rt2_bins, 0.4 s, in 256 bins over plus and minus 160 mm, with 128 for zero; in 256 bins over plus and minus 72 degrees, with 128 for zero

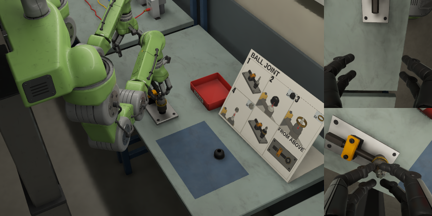R 418 206 111, 0 0 -100, 50 -87 0, 8, tips 18 -13 146, 18 11 145, -18 11 146, -18 -11 146. L 413 472 180, 0 -1 -100, -100 0 0, 90, tips 18 53 146, 18 -53 146, -18 -53 146, -18 53 146. Base. Camera -70 -1061 1260, 27 69 -67, 90 -43 -8

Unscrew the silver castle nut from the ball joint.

0 128 128 128 128 128 128 213 128 128 128 128 132 128 128 128 128 128 128 128 128 128 128 128 128 128 73 128 128 128 128 128 128 128 128 128 128 128 128 128 128 128
